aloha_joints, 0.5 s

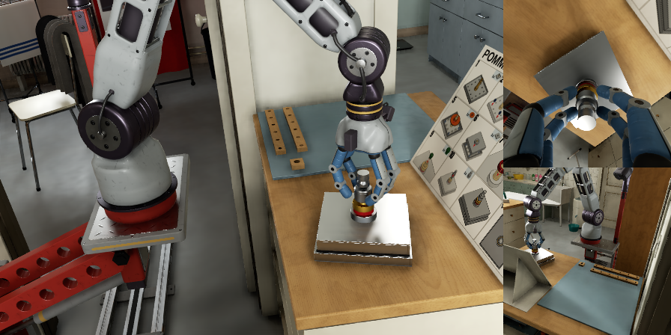R joints 23 23 114 -1 44 23, 732 -194 103, -1 -1 -100, 70 -72 0, 28, tips 18 -22 147, 18 22 147, -18 22 147, -18 -22 147. Torso joints 403. Base. Camera 519 -952 600, 2 87 -48, 99 -8 -11
[0.404, 0.396, 1.984, -0.014, 0.766, 0.408, 0.22, 0.018, -0.022, 0.147, 0.018, 0.022, 0.147, -0.018, 0.022, 0.147, -0.018, -0.022, 0.147, 0.403, 0.000, 0.000, 0.000]

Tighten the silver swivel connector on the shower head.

[0.403, 0.398, 1.985, -0.015, 0.764, 0.412, 0.12, 0.018, -0.015, 0.147, 0.018, 0.015, 0.147, -0.018, 0.015, 0.147, -0.018, -0.015, 0.147, 0.403, 0.000, 0.000, 0.000]
